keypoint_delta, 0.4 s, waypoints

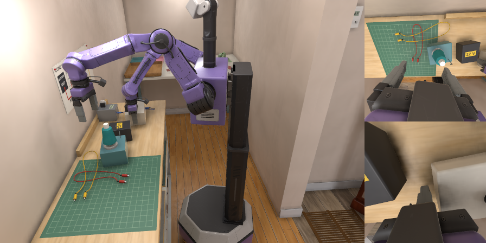R -323 723 1287, 0 100 0, -13 0 99, 0. L -419 461 911, 0 100 0, 18 0 98, 94. Base. Camera 770, -3 50 87, 100 5 0

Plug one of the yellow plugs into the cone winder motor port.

R498500510501500496500500505 L500500500 B500500500
